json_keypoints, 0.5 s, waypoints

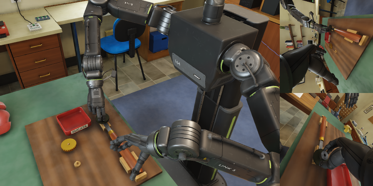R 456 -102 61, 1 -1 -100, 36 93 -1, 32, tips 12 17 105, 20 62 106, 5 61 105, -8 34 51, -18 33 46. L 515 218 178, 64 -6 -76, 9 100 0, 81, tips 13 10 103, 18 -89 104, 3 -90 105, -11 -90 102, -24 -88 86. Base. Camera 684 566 723, -41 -67 -62, -86 51 1
{"right": {"points": [455.7, -100.6, 181.4, 447.1, -126.4, 61.7, 465.6, -78.1, 61.2], "thumb": [12.2, 17.1, 104.6], "index": [20.4, 61.8, 105.7], "middle": [5.2, 60.9, 105.1], "ring": [-8.4, 34.3, 51.1], "little": [-18.3, 33.2, 46.3]}, "left": {"points": [437.5, 225.2, 269.6, 519.2, 268.4, 178.0, 509.9, 168.2, 177.8], "thumb": [12.7, 10.4, 103.3], "index": [17.7, -89.1, 104.2], "middle": [3.3, -89.5, 105.2], "ring": [-10.5, -90.1, 102.1], "little": [-23.6, -87.9, 85.7]}, "base": [0.0, 0.0, 0.000]}

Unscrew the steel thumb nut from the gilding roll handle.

{"right": {"points": [455.2, -102.0, 182.9, 430.2, -110.0, 63.1, 478.7, -93.6, 62.8], "thumb": [13.0, 16.4, 104.6], "index": [20.4, 61.9, 105.7], "middle": [5.2, 61.0, 105.1], "ring": [-8.4, 34.4, 54.7], "little": [-18.2, 32.9, 48.4]}, "left": {"points": [437.6, 225.7, 269.7, 519.4, 268.9, 178.1, 510.1, 168.7, 177.8], "thumb": [12.6, 10.3, 103.3], "index": [17.8, -89.0, 104.3]}, "base": [0.1, 0.0, 0.000]}
